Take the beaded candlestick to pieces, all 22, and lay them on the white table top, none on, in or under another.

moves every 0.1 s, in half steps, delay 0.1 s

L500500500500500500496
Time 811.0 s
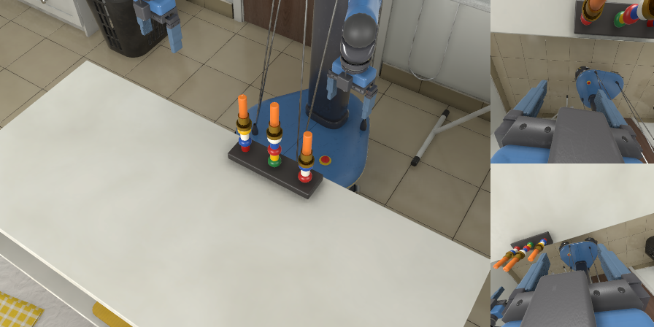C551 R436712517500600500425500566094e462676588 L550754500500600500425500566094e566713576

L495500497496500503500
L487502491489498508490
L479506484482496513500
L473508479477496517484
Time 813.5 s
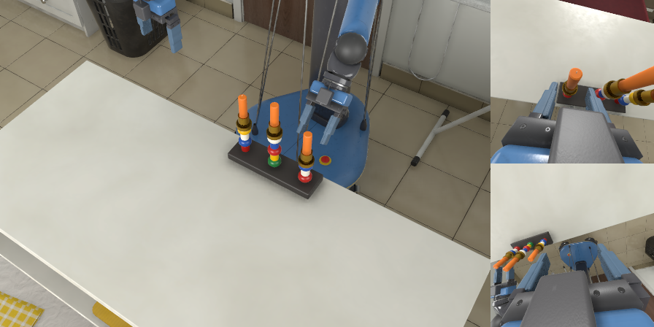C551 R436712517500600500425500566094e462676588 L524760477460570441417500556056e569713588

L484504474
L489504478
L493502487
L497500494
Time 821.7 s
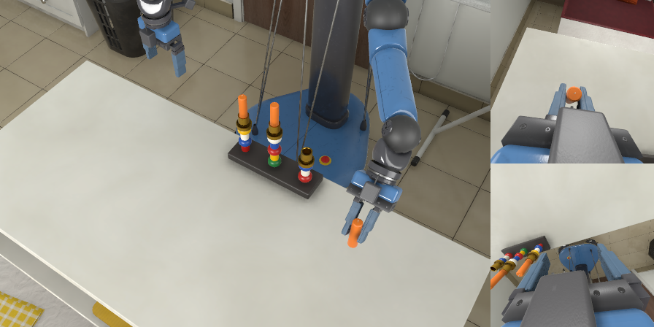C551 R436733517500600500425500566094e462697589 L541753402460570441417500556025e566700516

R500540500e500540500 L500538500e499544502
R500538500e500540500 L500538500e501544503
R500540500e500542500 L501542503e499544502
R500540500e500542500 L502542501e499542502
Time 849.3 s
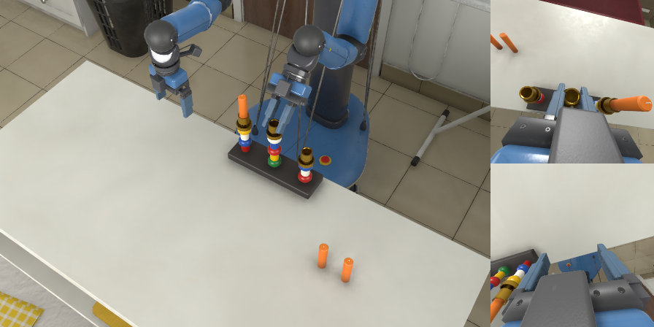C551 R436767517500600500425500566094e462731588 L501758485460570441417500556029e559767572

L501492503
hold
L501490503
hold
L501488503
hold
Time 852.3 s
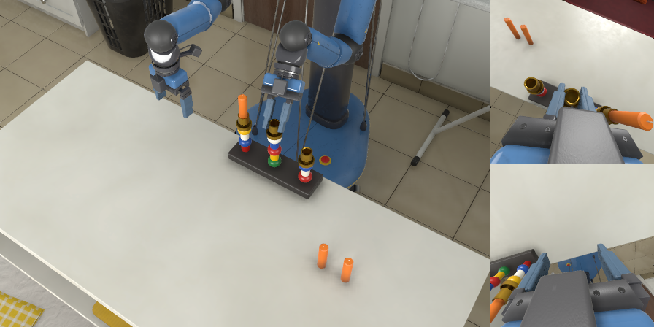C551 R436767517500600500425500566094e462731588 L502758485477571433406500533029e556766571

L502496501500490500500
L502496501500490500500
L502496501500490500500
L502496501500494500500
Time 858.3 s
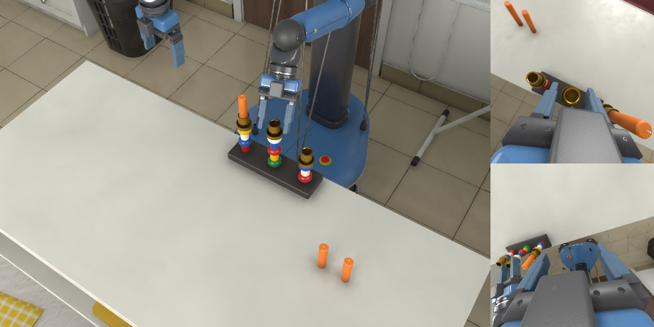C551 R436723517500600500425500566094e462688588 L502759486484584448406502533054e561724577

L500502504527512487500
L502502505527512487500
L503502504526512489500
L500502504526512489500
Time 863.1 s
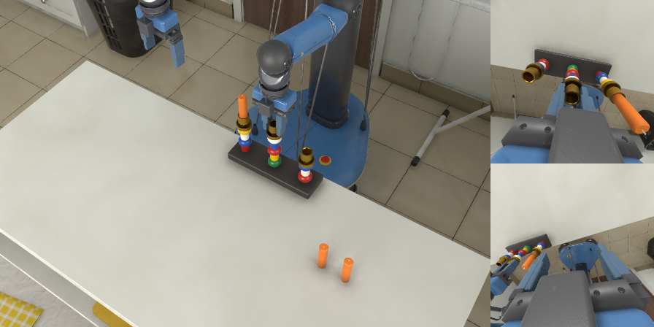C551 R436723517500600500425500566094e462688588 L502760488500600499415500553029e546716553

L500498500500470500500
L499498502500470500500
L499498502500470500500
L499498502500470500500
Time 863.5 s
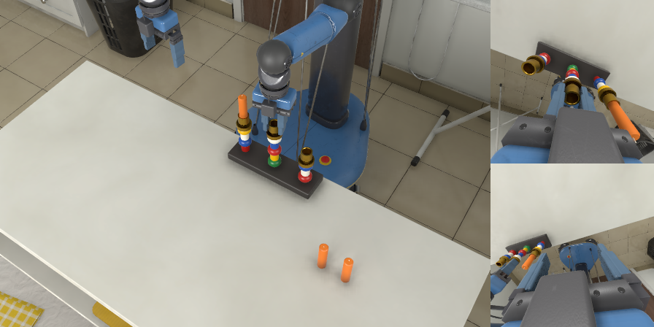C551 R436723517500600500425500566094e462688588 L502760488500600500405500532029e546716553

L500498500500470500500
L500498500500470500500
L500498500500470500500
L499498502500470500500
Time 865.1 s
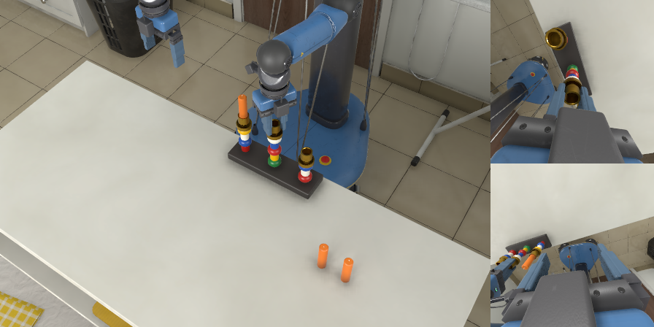C551 R436723517500600500425500566094e462688588 L503760488500600500410500457029e546716553

L502498501500484500500
L502498501500456500500
L501498503500438500500
L499498502500434500500
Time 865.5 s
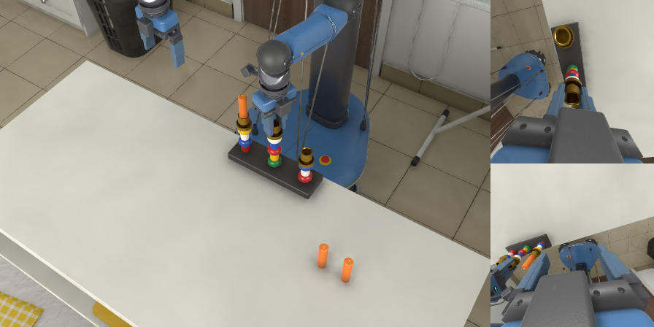C551 R436723516500600500425500566094e462688588 L503760488501600500430500428029e546716553

L499498502500434500500
L502498501500432500500
L502498501500432500500
L500498500500432500500
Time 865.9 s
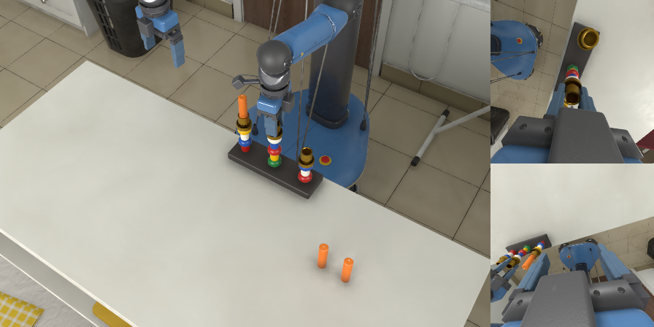C551 R436723517500600500425500566094e462688588 L503760488500600500469500405029e546716553

L499498502500432500500
L499498502500432500500
L499498502500434500500
L500498500500434500500
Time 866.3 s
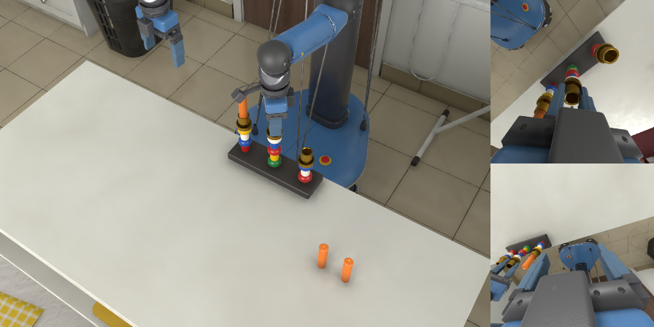C551 R436723516500600500425500566094e462688588 L503760488500600500521500402029e546716553

L500498500500448500500
L500498500500476500500
L500498500500494500500
hold
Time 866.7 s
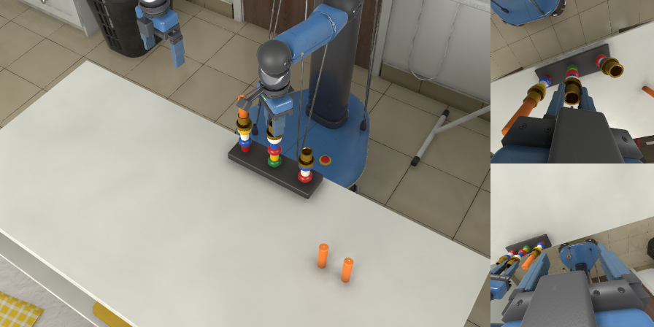C551 R436723517500600500425500566094e462688588 L503760488500600500544500410029e546716553

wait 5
L502496501
hold
L500500500
hold
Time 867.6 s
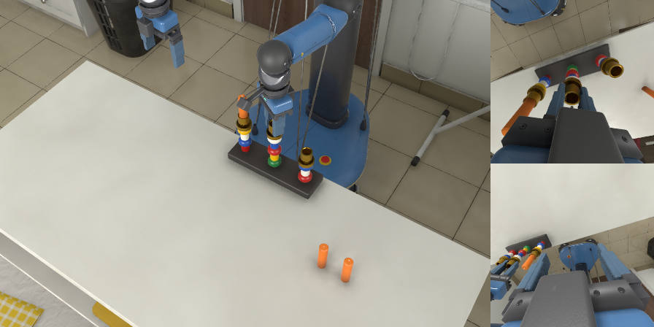C551 R436723516500600500425500566094e462688588 L503760488500600501544500410029e546716553

hold
hold
hold
hold
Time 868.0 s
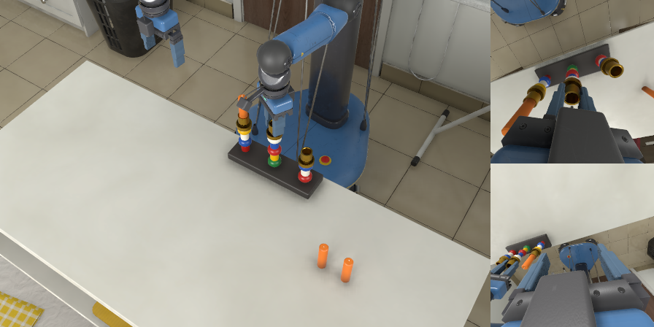C551 R436723517500600500425500566094e462688588 L503760488500600501544500410029e546716553

hold
hold
hold
L502500501
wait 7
L500500500500500500516
hold
hold
hold
hold
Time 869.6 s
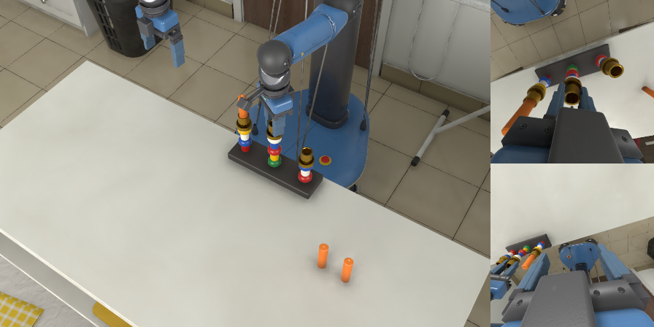C551 R436723517500600500425500566094e462688588 L503760488500600500544500410043e546716553

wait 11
L502498501
hold
L499500502
L499500502
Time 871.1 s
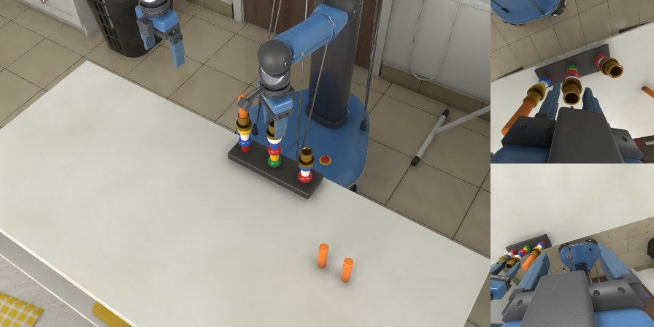C551 R436723517500600500425500566094e462688588 L503760488500600500544500410045e546716553

hold
hold
L500500500500514500500
L500500500500538500500
L500498500500554500500
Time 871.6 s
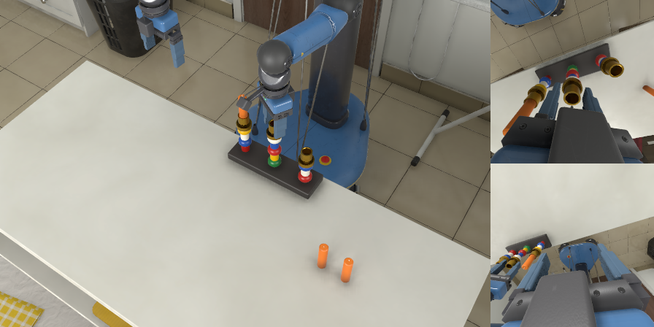C551 R436723517500600500425500566094e462688588 L503760488500600501536500407045e546716553

L500498500500560500500
L500498500500560500500
L500500500500560500500
L500500500500560500500
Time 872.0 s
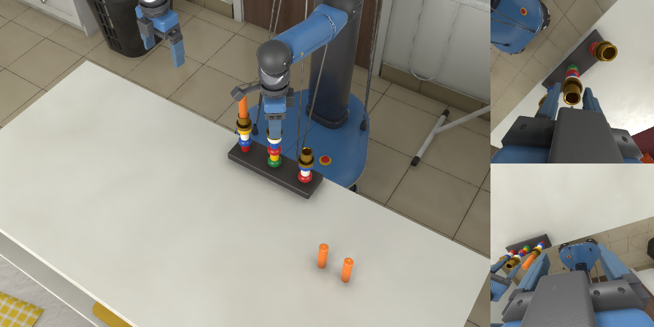C551 R436723517500600500425500566094e462688588 L503760488501600500490500400045e546716553

L500500500500560500500
L500498500500560500500
L500498500500560500500
L500500500500558500500
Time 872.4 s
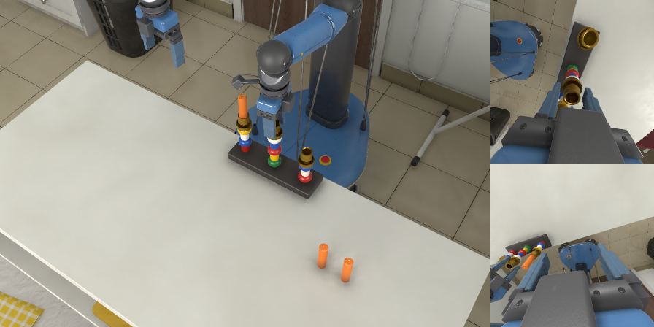C551 R436723517500600500425500566094e462688588 L502760488501600500446500416045e546716553

L502500501500558500500
L501500503500560500500
L500500500500560500500
L500500500500560500500
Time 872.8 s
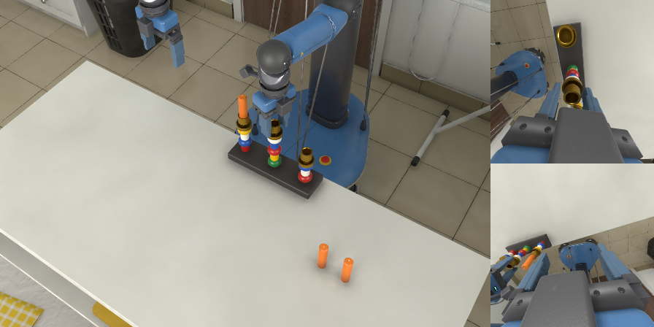C551 R436723517500600500425500566094e462688588 L503760488501600500414500448045e546716553

L500498500500560500500
L500498500500558500500
L500498500500560500500
L500500500500560500500
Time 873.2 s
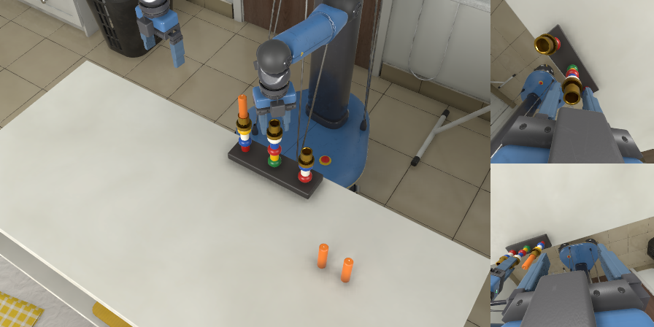C551 R436723517500600500425500566094e462688588 L502760488500600500400500492045e546716553

L500500500500560500500
L500500500500560500500
L501500503500558500500
L501500503500558500500
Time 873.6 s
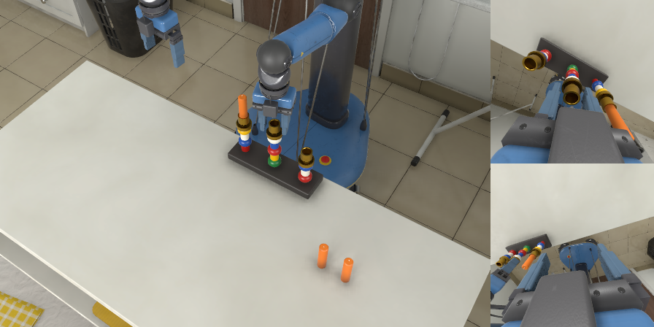C551 R436723517500600500425500566094e462688588 L502760488500600499408500538045e546716553

L500498500500560500500
L500498500500560500500
L500500500500560500500
L500500500500560500500
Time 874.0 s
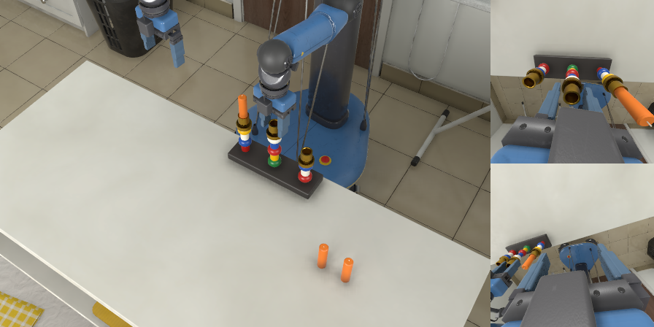C551 R436723517500600500425500566094e462688588 L502760488500600499434500575045e546716553

L502498501500546500500
L501498503500520500500
hold
L500500500
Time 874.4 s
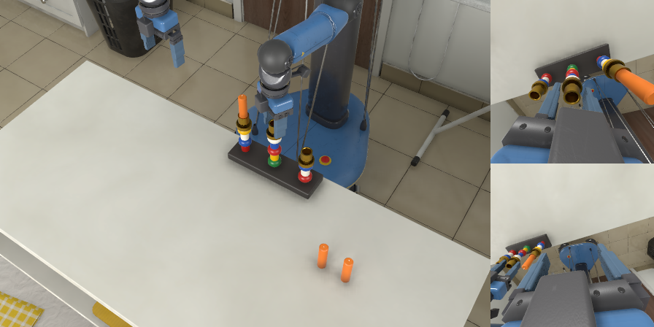C551 R436723517500600500425500566094e462688588 L502760488500600500456500590045e547716553

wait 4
L500500500500500500495
hold
hold
hold
L500498500500500500495
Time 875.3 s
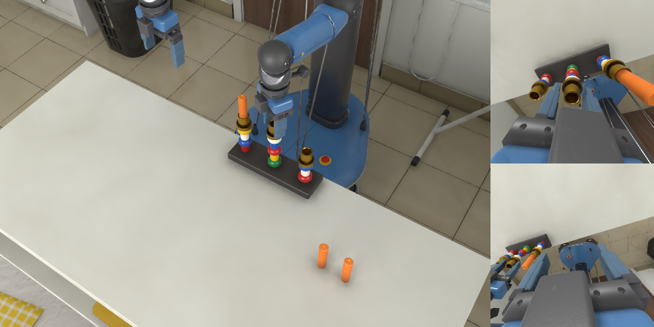C551 R436723517500600500425500566094e462688588 L502760488500600500456500590040e546716553

hold
L500500500500500500495
hold
L501498503500500500495
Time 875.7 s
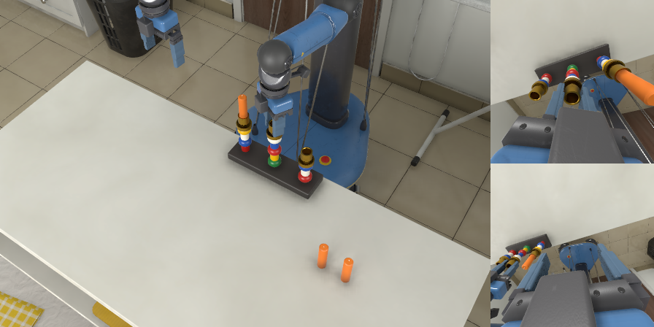C551 R436723517500600500425500566094e462688588 L502760488500600500456500590031e546716553

hold
hold
L500498500
L500498500498500499495
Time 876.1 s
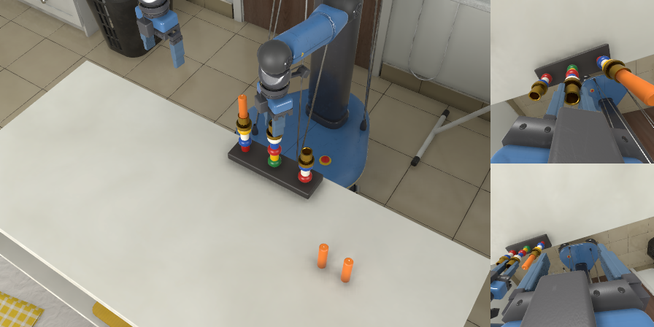C551 R436723516500600500425500566094e462688588 L502760488500600500456500590029e546716553

hold
hold
hold
L502498501500500500500
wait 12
L500498500500484500500
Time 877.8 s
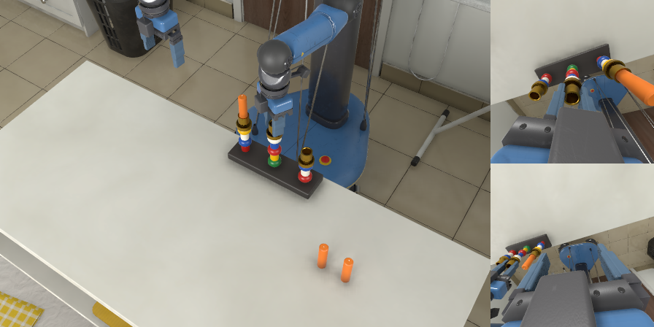C551 R436723517500600500425500566094e462688588 L502760488500600500456500590029e546716553

L500498500500452500500
L500498500500428500500
L500498500500422500500
L500498500500424500500
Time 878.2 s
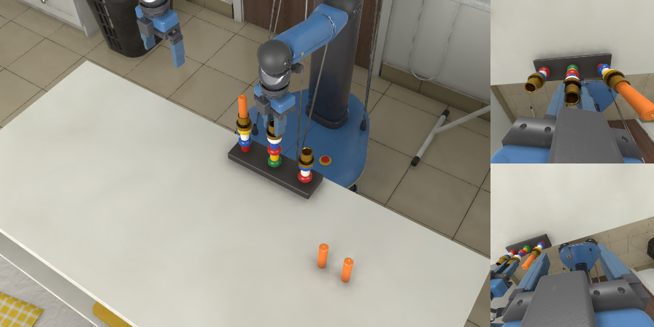C551 R436723517500600500425500566094e462688588 L502760488500600500425500566029e546716553

L500498500500424500500
L502498501500422500500
L502498501500422500500
L500498500500424500500
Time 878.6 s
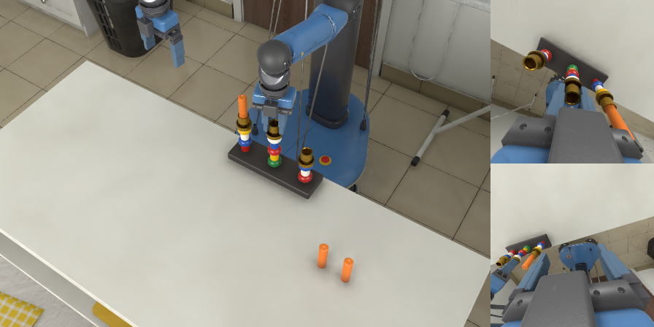C551 R436723517500600500425500566094e462688588 L503760488500600500401500512029e546716553

L500498500500424500500
L500498500500422500500
L500498500500422500500
L500498500500424500500
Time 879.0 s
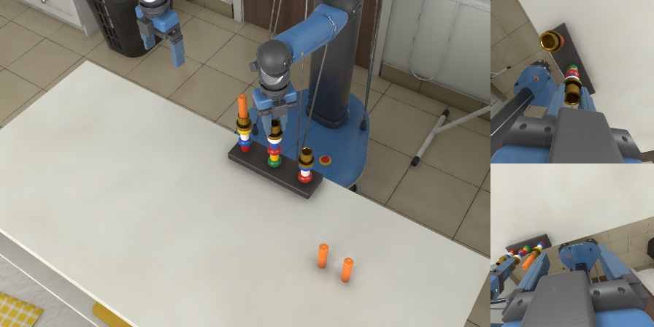C551 R436723517500600500425500566094e462688588 L503760488500600500411500454029e546716553

L500498500500424500500
L502498501500422500500
L500498500500422500500
L500498500500422500500
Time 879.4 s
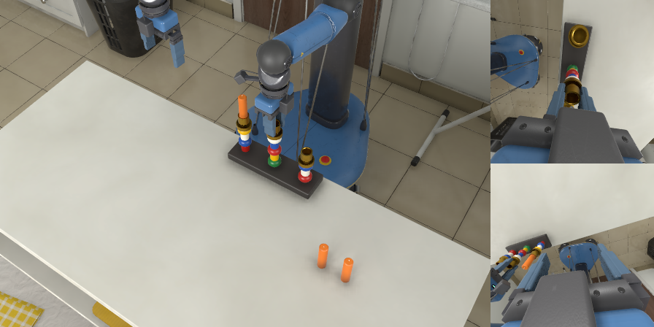C551 R436723517500600500425500566094e462688588 L503760488500600500453500412029e546716553

L500498500500422500500
L500498500500424500500
L500498500500424500500
L500498500500424500500
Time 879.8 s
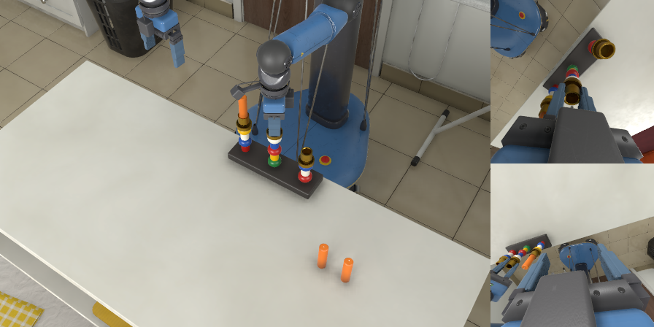C551 R436723517500600500425500566094e462688588 L503760488500600500510500401029e546716553

L500498500500440500500
L500498500500472500500
hold
hold
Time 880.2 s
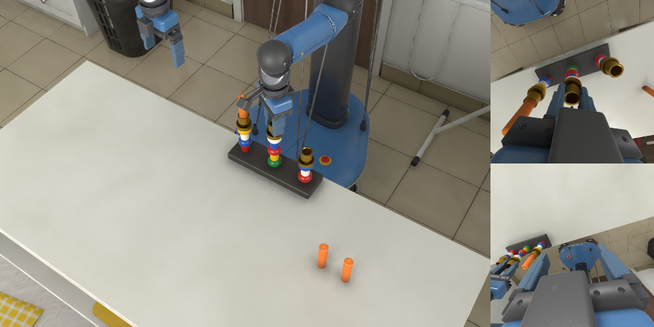C551 R436723517500600500425500566094e462688588 L503760488500600500544500410029e546716553

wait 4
L500496500
hold
L500500500
hold
hold
hold
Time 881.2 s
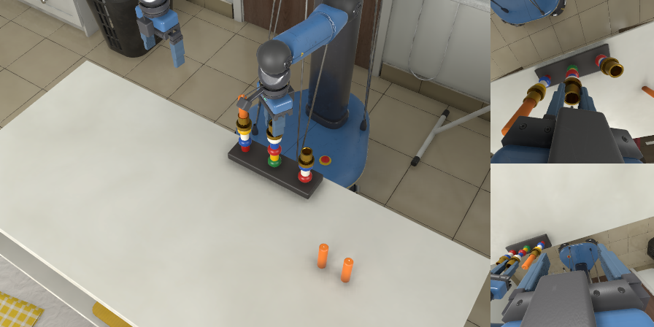C551 R436723517500600500425500566094e462688588 L503760488500600500543500410029e546716553

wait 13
L500500500500500500516
hold
hold
hold
hold
hold
hold
hold
hold
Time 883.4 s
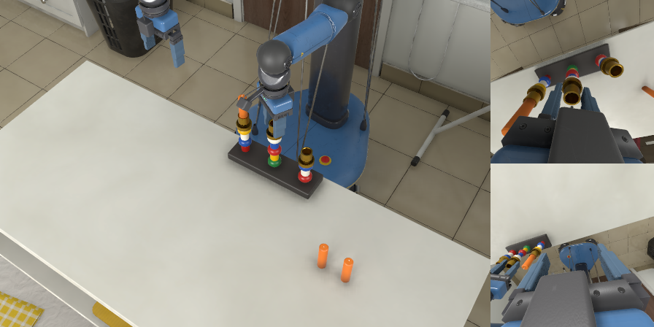C551 R436723517500600500425500566094e462688588 L502760488500600500543500410045e546716553

hold
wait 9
L499498502
hold
L502498501
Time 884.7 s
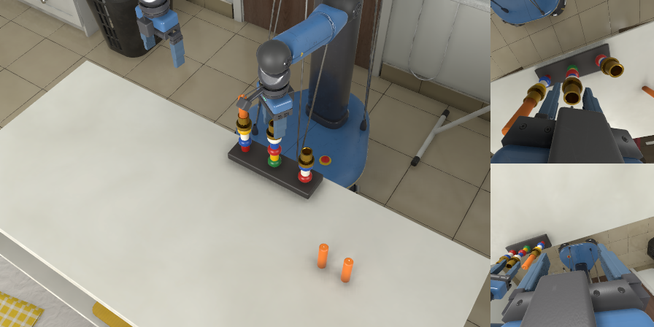C551 R436723517500600500425500566094e462688588 L502760488500600500543500410045e546716553

hold
hold
L500498500
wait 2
L500500500500504500500
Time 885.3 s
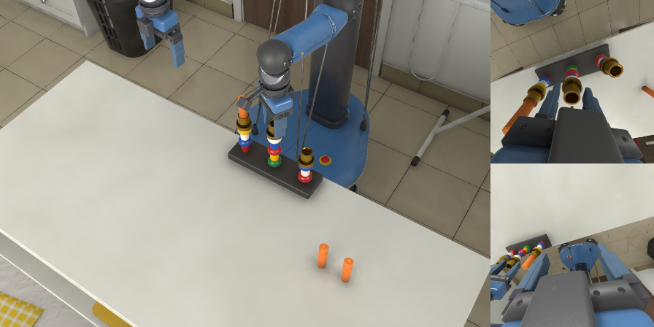C551 R436723517500600500425500566094e462688588 L503760488500600500543500410045e546716553

L500500500500526500500
L500500500500548500500
L500498500500558500500
L500498500500560500500
